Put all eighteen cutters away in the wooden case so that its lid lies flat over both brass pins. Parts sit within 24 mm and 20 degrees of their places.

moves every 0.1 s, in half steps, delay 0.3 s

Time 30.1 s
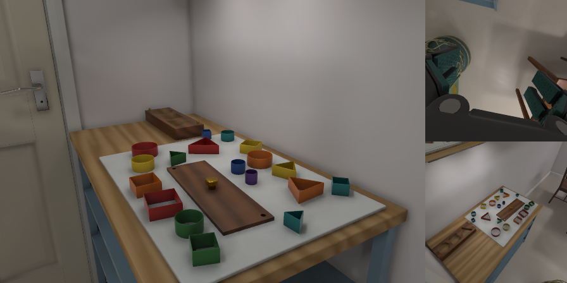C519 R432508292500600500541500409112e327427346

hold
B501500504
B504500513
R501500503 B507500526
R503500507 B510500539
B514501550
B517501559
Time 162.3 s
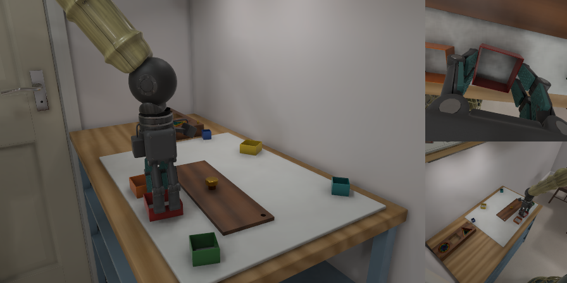C519 R471584397500600500535500406067e390437401

R494420539e433492557
R492436568e439500571
R493466595499496502500e458506563
R492488603e474512557
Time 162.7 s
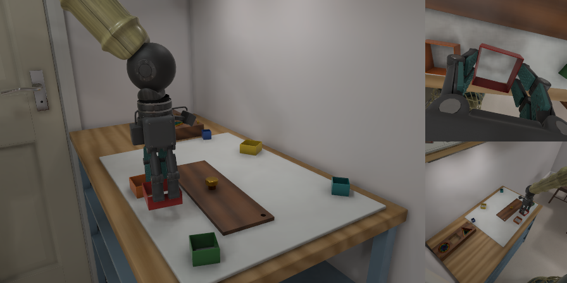C519 R470576398500600500535500406068e383434402

R491496608500496500500e480514551
R489500611e483514550
R490500610503498499500e485516550
R490502610503496499500e486518548
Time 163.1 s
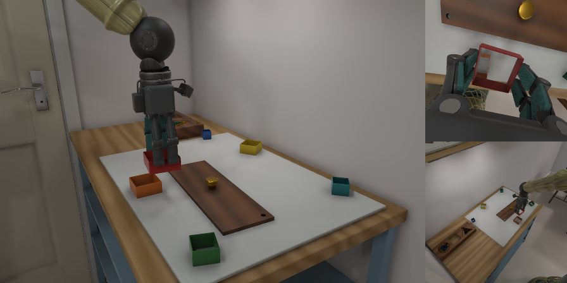C519 R469566416500600499536499407068e373436417

R490500610502496501500e485520547
R490500610502496501500e486524548
R490500610
R490502610503498499500e498518534
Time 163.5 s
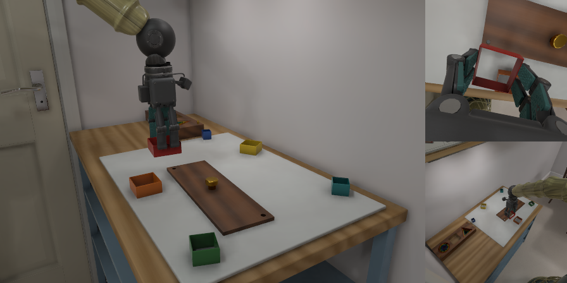C519 R467566440501600499539499408068e368439429

R490502610502496501500e501516529
R490500610
R490500610503498499500
R490500610501496498500
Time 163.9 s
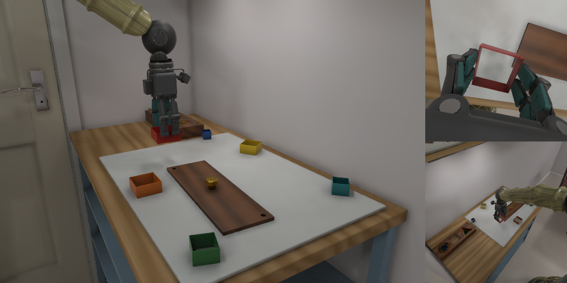C519 R465566464500600499541499409068e365445439

R491500608
R490502610502498501500e499536547
R490502610502496501500e502538546
R490500610e503538544
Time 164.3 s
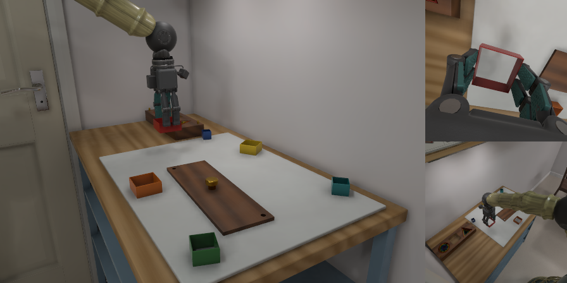C519 R463566485500600499543499409068e364451448

R491500608503496499500e505540541
R491500608
R491500608503498499500
R490500607500496500500
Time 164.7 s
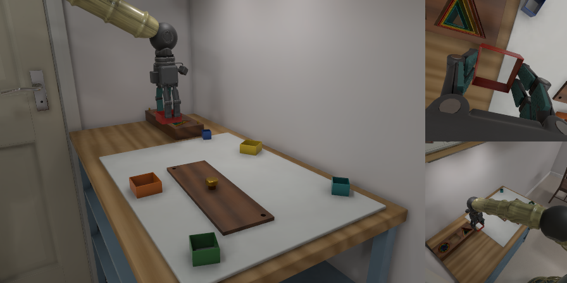C519 R461566513500600499545499411068e364459459

R489502609
R491506601503498499500
R494510588503498499500
R496512566e514544530
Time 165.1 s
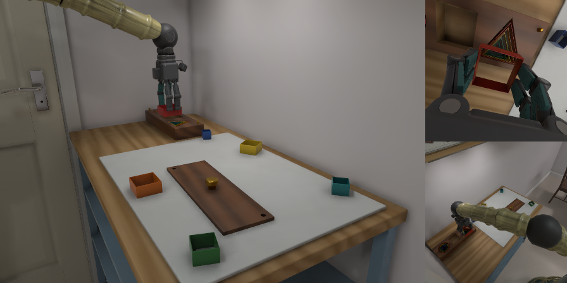C519 R458566536500600499547499412068e367470468

R498518541
R499516521
hold
R500500500
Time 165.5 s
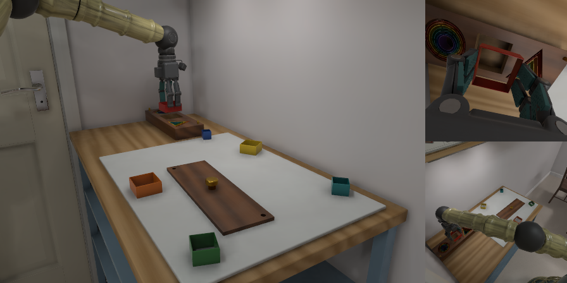C519 R457568556500600499549499413068e371481476

hold
hold
R501512498
R501524498
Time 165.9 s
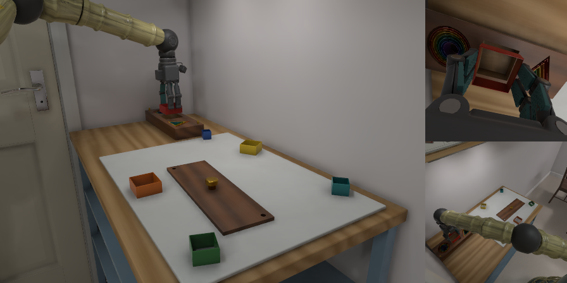C519 R457571559500600500548500412068e372483478

R501530498
R501530498
R498528499
R498524499
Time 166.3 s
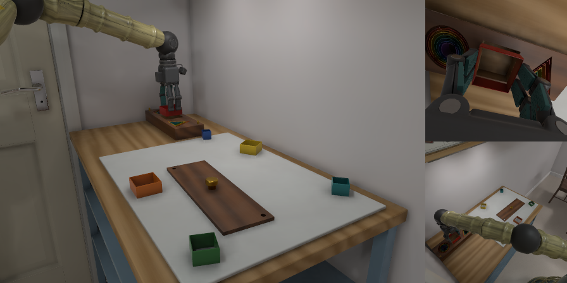C519 R457573558500600500548500413068e372484478

R500512500
R500502500
hold
hold
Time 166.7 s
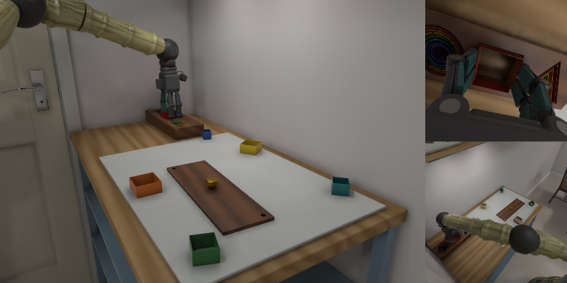C519 R457580558500600500548500413068e373486479

R499500502500498500514
R500500500500498500507
hold
hold
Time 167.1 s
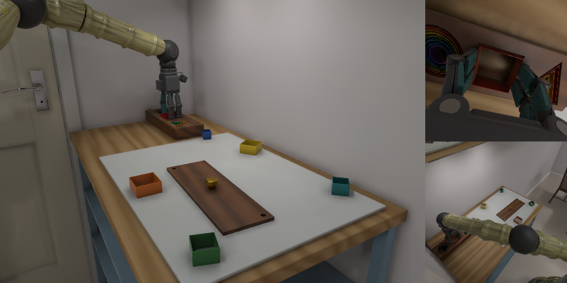C519 R457580558500600500549500413068e373486479

R498494499
R499474494
R499456483
R498458447
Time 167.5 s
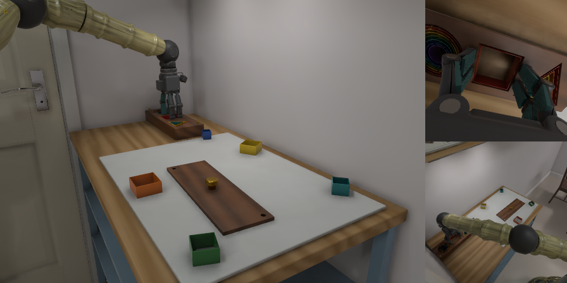C519 R457580558500600500549500413075e373486479

R499472412500502500500
R501486397e487428445
R500494394e497432441
R502500395e492442448
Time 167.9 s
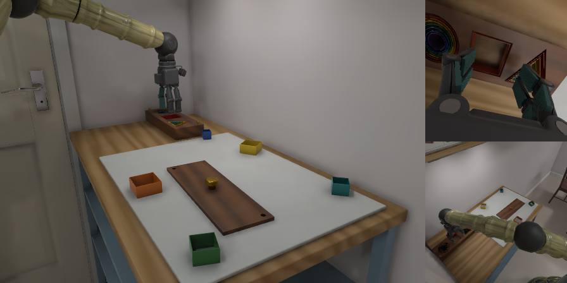C519 R457573550500600500549500413075e371480476

R500500394e488450455
R500498394
R500498394
R500498394
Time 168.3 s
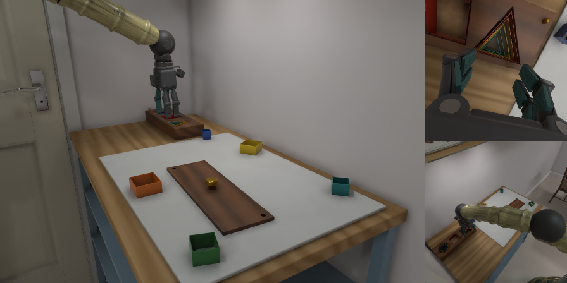C519 R457572527500600501549500413075e368465464

R500500394
R502500395e494466456
R502498395497502501500
R499498396
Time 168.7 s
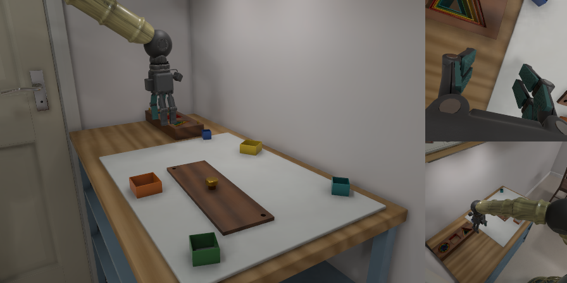C519 R457571503500600501549501413075e367454452

R499500396e498470454
R502498395e492476464
R501498397e493476462
R499498396e500474455
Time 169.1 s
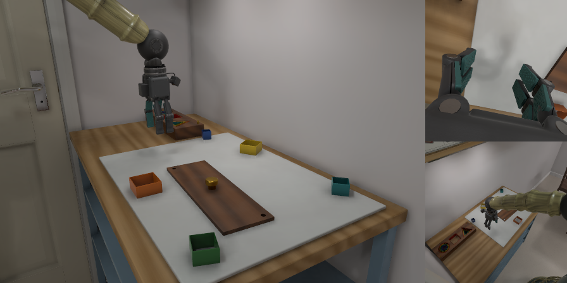C519 R457572480500600500548500412075e366446441

R501498392e503476450
R500500394e504478448
R499500396498502499500e507478448
R501500397e509480449
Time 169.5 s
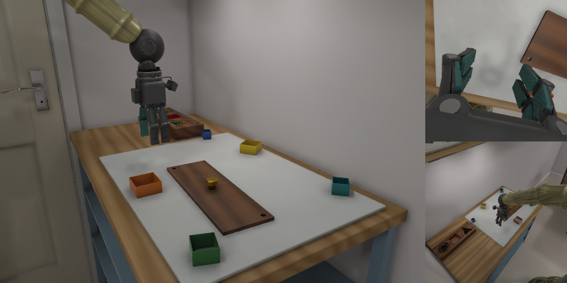C519 R457571457500600500548500412075e366440431

R500502398e510484450
R500510410e514490459
R501516427e519494469
R503522454e521500485
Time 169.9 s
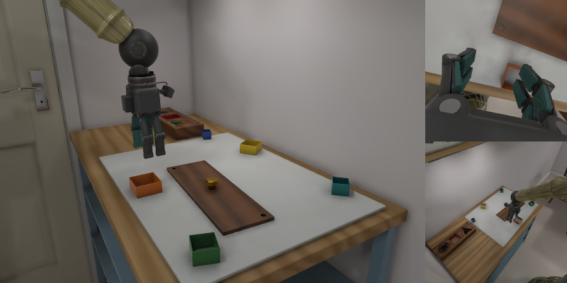C519 R457572434500600501547500412075e367435418

R502522475e518504497
R501514491e510504504
Re502502504
R499498502500500500500
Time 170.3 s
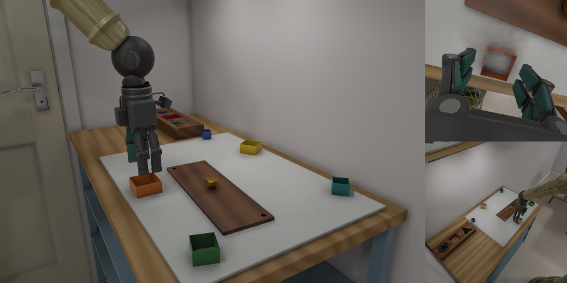C519 R457576420500600500547500412075e371433410

hold
R500502500
R499516502
R499528502
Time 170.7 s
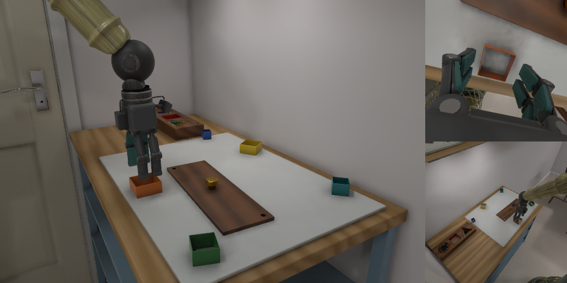C519 R457577419500600500547500412075e373433410

R500530500
R500526500
R498514499
hold
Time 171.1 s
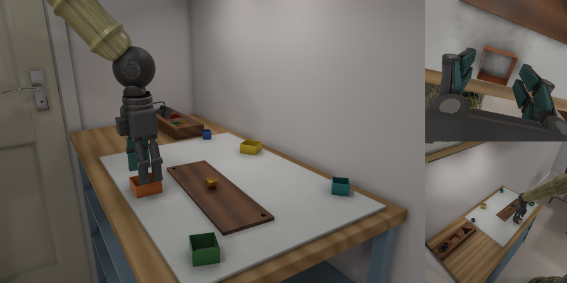C519 R457581420500600500547500412075e375434410

hold
hold
R500500500500500500481
hold
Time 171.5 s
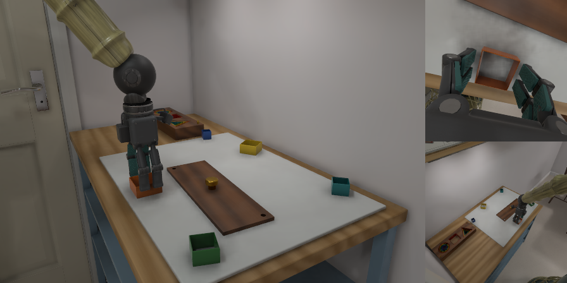C519 R457584419500600500547500412075e378435411

hold
hold
R499496502
R499470502
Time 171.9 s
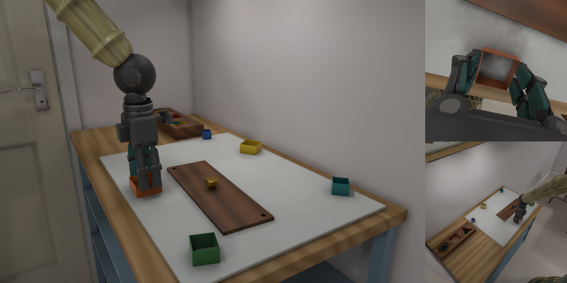C519 R457584419500600500547500412060e378435411

R500442504
R498426525
R498426553e440494524
R500450583e456506543
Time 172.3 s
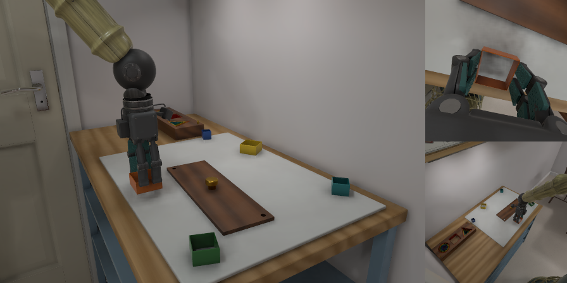C519 R458579420500600500547500412060e376434410

R500478602e479516553
R500494609e491520556
R499500610e495520556
R496500611e498522556
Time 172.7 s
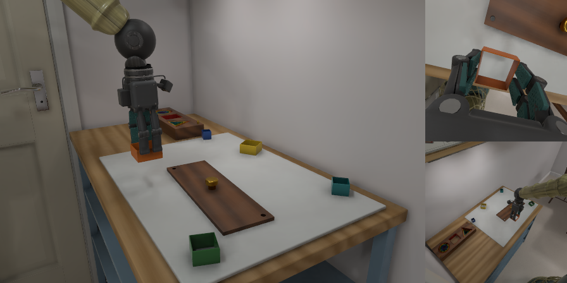C519 R457566433500600500547499412060e364433415

R498502612e499524554
R499502610502498501500e500528552
R499502610
R499502610
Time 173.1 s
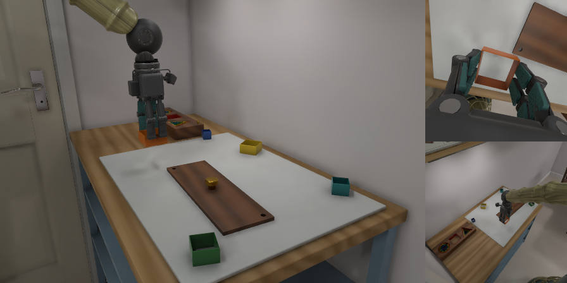C519 R457566457500600499547499412060e362438428

R499502610
R499502610
R499502610e502538553
R499500610e502540553
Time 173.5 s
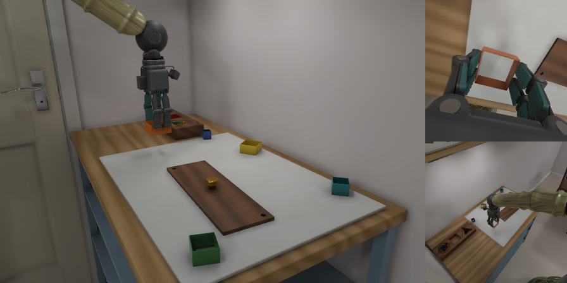C519 R457566482500600499548499412060e362445440

R499502610
R499502610501498498500
R500502609
R499500610
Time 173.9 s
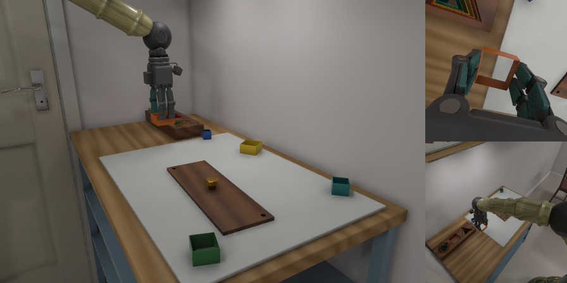C519 R457566506500600499548499412060e363453452

R499500610e518552547
R500502609e520556548
R500504606e525558544
R499508596e525556539
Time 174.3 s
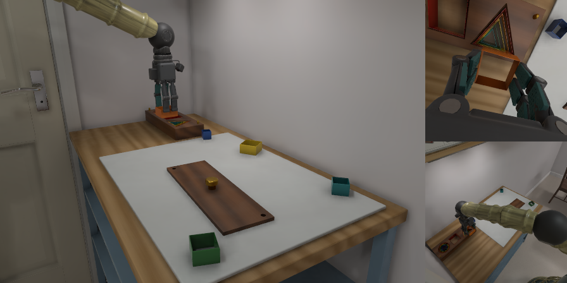C519 R457566527500600499548499413060e365463463

R499512580e524552534
R501518555e518538523
R500520531e512524515
R501512513e506510506
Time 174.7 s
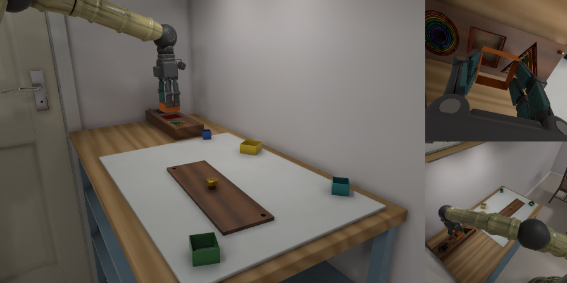C519 R457567552500600499548499413060e370476473

R501504503502500501500e502504501
hold
hold
R497512501
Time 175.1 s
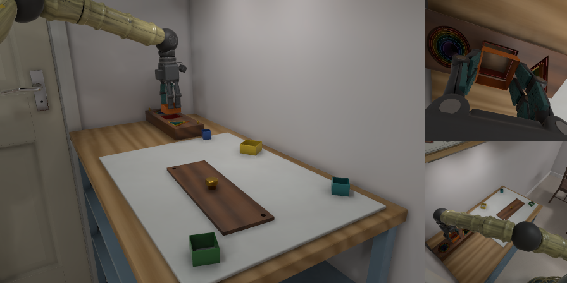C519 R457570558500600500548499413060e373482477

R497524501
R499532502
R500530500
R500526500
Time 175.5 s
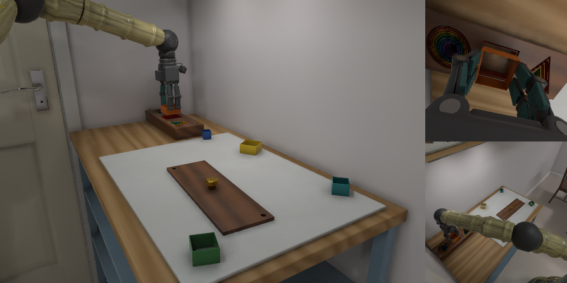C519 R457572559500600500549500413060e373483477

R500522500
R500514500
hold
hold
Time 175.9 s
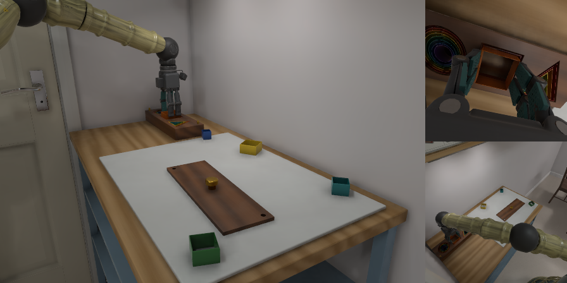C519 R457578559500600500548500413060e374485478

R498498499500500500514
R500500500500500500507
hold
hold
R498494499
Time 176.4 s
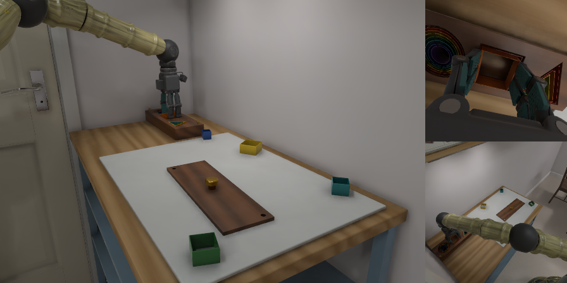C519 R457580559500600500548500413060e374485479

R503474495
R511454486500498500500
R534458460500494500500
R558472435500488500500
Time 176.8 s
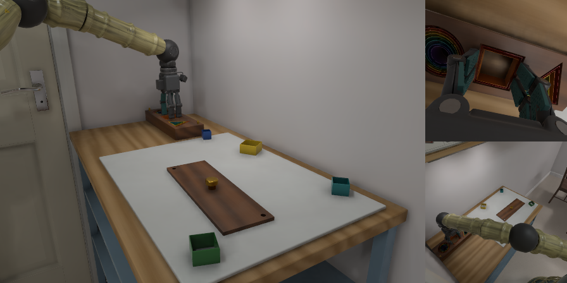C519 R457580559500600500548500413067e374485478

R570488421500484500500e536472466
R570496419500484500500
R568498422500482500500
R569498420500482500500
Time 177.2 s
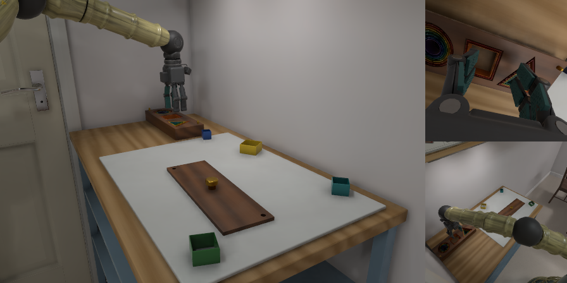C519 R464571550500600500553500415067e378479473

R570500419498482499500
R570498421498482499500e544488464
R568498422500484500500
R569500420500484500500
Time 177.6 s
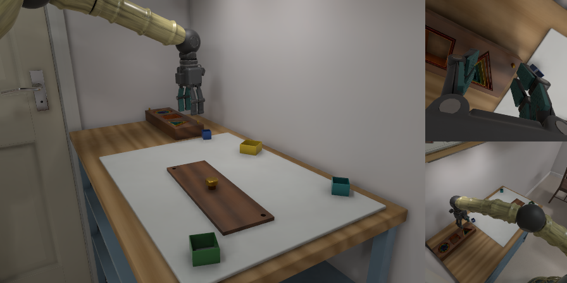C519 R480571533500600501564501423067e388474464

R570498421498482499500
R570498421498482499500
R568498422499482497500
R569500420501482498500e546500456
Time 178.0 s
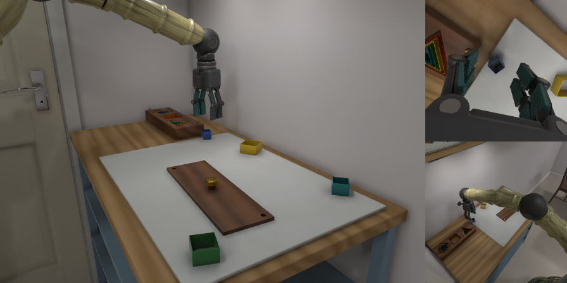C519 R495571515499600500574501432067e399471455

R569500420500482500500
R567504424500484500500
R559510433498488499500
R548516445498490499500
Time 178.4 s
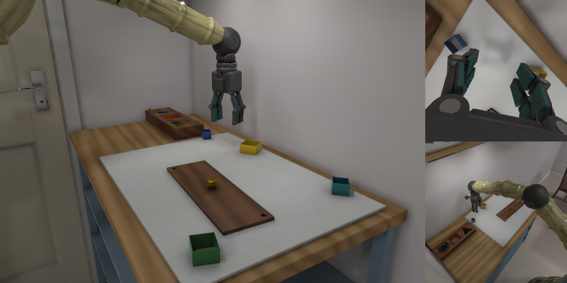C519 R511571497500600500582500443067e411471445

R528522466
R513524482
R503514495
hold
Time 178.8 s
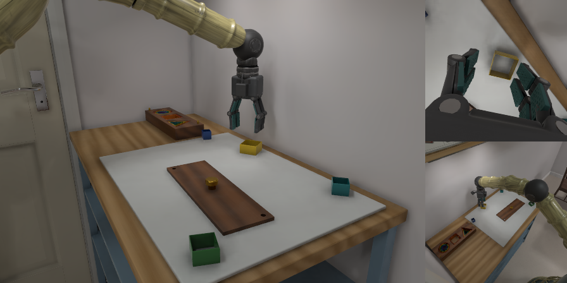C519 R524574482500600500588500452067e421473436

hold
hold
R500514500
R498530499
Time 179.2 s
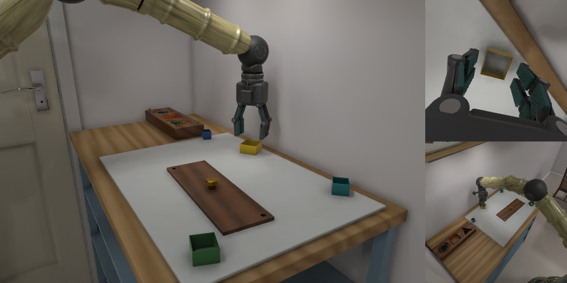C519 R526577480500600500588500453067e423475435

R498534499
R500524500
R500512500
hold
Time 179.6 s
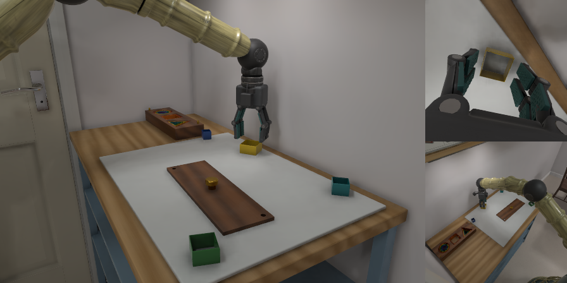C519 R526580480500600500588500453067e424476436

hold
hold
R498498499500500500481
hold
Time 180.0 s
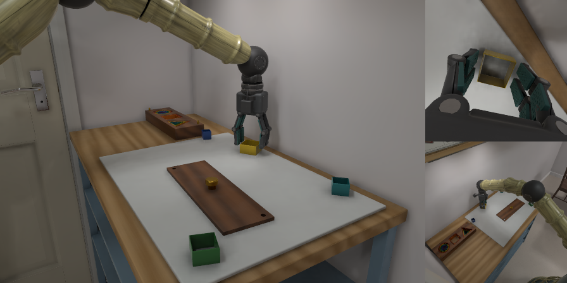C519 R526584480500600500588500453067e425477436

hold
hold
R499484502
R499460502
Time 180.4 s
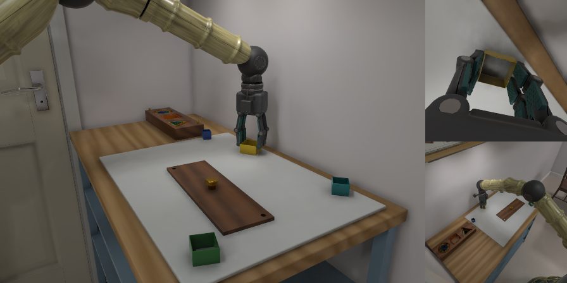C519 R526584480500600500588500453052e425477436

R490436508
R477422521501504498500e466470505
R461432539500508500500e456474522
R446456560500512500500
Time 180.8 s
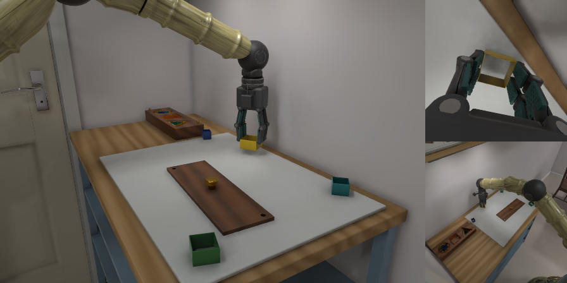C519 R526578480500600500588500453052e424476435

R435482573499516502500
R431496577499518502500
R432500578500516500500
R433498576500516500500
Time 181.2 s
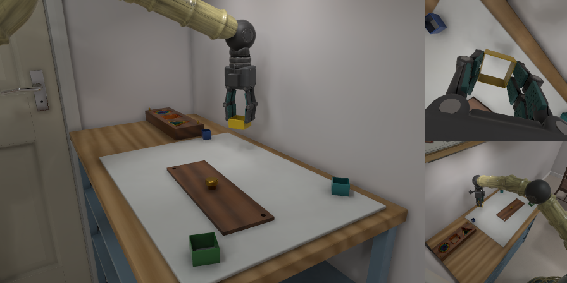C519 R517566491501600500584500446052e415470439

R432498575500516500500
R432500575502516501500e447506547
R431500577502518501500e448510545
R431500577500518500500e453510541
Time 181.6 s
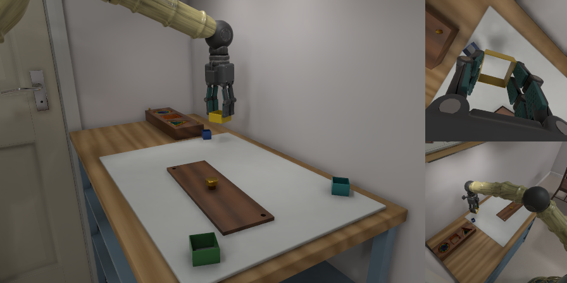C519 R502566507500600500577499436052e404469449

R432500575500516500500e454512540
R433500576502516501500e454514540
R433498576502516501500
R433498576500516500500
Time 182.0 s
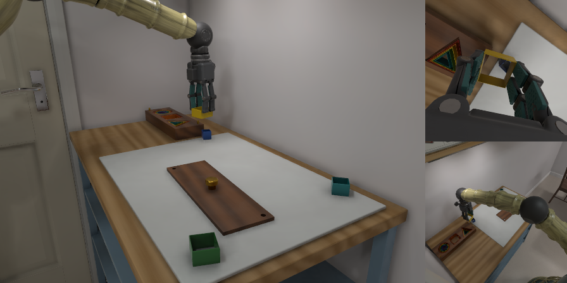C519 R487566525501600500567499426052e392471459

R433502573500516500500
R432502575500516500500
R438504569502514501500
R446508560502510501500
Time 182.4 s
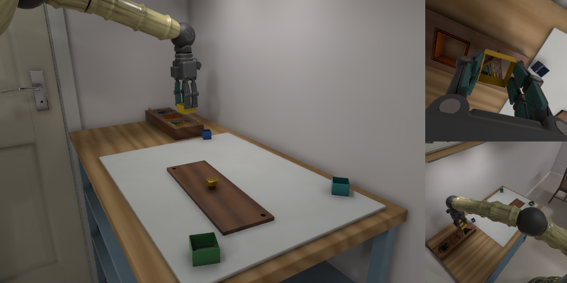C519 R472566541500600500557499418052e382475467

R462516542502506501500
R477518526e485516517
R488514511
R495506504500500500500
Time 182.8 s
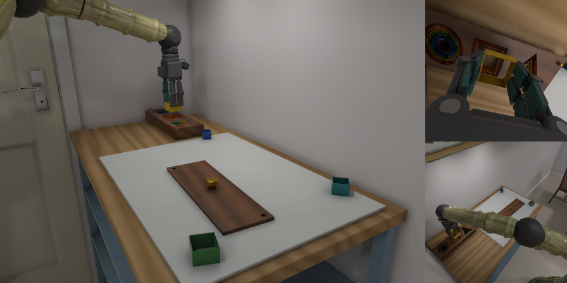C519 R459568556500600500549500413052e375479474

hold
hold
R500512500
R500524500
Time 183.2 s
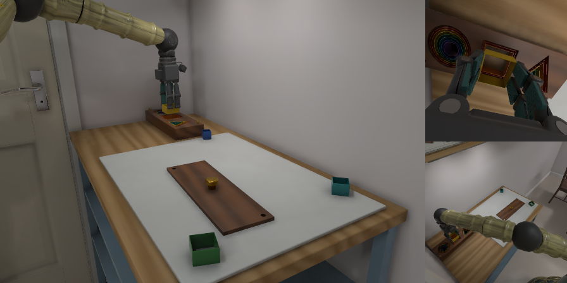C519 R457570558500600500549500413052e373482477

R500532500
R500530500
R500524500
R500520500
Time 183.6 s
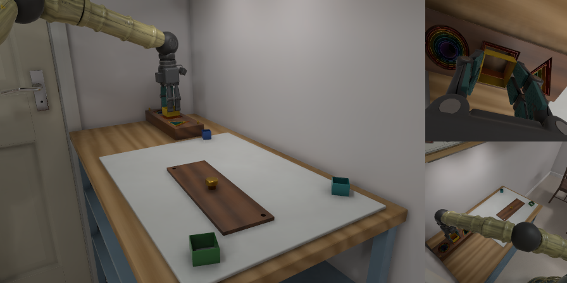C519 R457574558500600500549500413052e373483477

R500514500
hold
hold
hold
